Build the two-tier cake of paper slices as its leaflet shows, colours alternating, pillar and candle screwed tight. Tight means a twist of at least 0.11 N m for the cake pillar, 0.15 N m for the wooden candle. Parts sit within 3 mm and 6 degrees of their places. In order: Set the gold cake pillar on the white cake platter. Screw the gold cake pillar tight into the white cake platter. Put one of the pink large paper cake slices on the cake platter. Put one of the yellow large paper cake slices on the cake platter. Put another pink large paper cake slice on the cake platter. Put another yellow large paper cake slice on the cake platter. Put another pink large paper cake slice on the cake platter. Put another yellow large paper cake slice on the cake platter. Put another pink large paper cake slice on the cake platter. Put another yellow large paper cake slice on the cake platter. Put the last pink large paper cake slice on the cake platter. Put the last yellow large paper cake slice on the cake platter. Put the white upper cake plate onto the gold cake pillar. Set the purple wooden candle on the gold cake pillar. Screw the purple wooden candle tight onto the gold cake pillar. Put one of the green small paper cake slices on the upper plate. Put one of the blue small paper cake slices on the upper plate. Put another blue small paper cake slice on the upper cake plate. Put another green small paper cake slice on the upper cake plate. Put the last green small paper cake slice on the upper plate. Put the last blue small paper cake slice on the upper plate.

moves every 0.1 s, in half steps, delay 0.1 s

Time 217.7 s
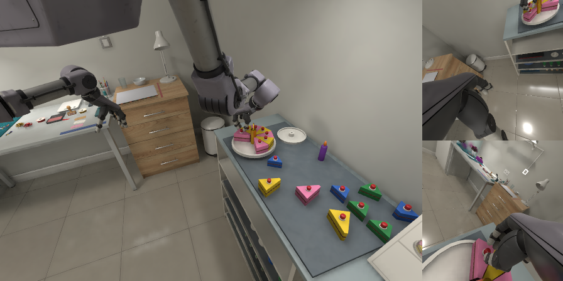C536 R523628443497600504429495570015t515532625i522562625m505562625r488541561l473538557e502554365 L388602423481594472451466419096t515512623i526395624m505394625r484394622l460398603e349538346

R524440453500536500500r500499504
R534460429498540501500
R543480412498544501500i500501500
R549492406498546499500
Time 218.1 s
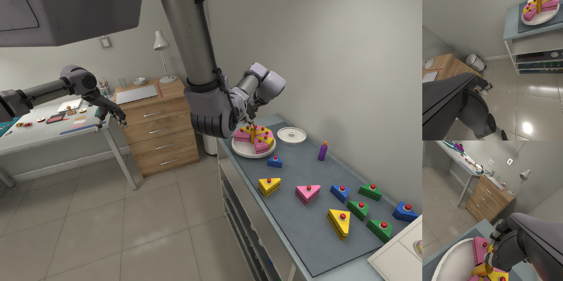C536 R529617431498600504451495587015t515532625i522562625m505562625r489540566l473537559e498559349 L388602423481594472451466419096t515512623i526395624m505394625r484394622l460398603e349538346

R549500406500544500500
R547500411500544500500
R548500410498546499500
R547504407498546499500
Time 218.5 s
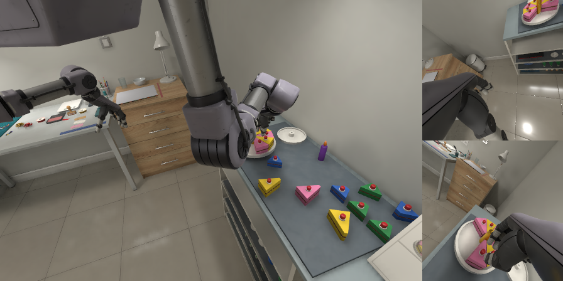C536 R540616411500600504483496598016t515532625i522563625m505562625r489540566l473537559e500560324 L388601423481594472451466419096t515512623i526395624m505394625r484394622l460398603e348538346

R547506407500544500500
R547504405498544499500
R548502401498544499500
R548500403498544499500
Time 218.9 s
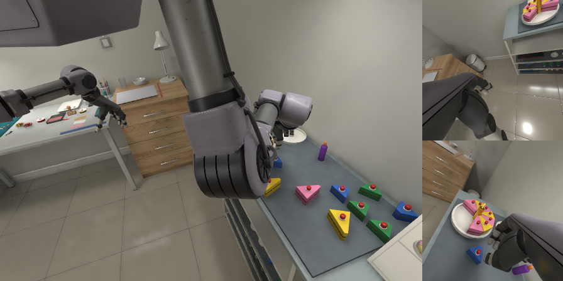C536 R551617391500600503517497599016t515532625i522563625m505562625r489540566l473537559e504554302 L388602423481594472451466419096t515512623i526395624m505394625r484394622l460398603e348538346

R548500403498546499500
R546500409500544500500
R546500409500544500500
R546498411498544499500
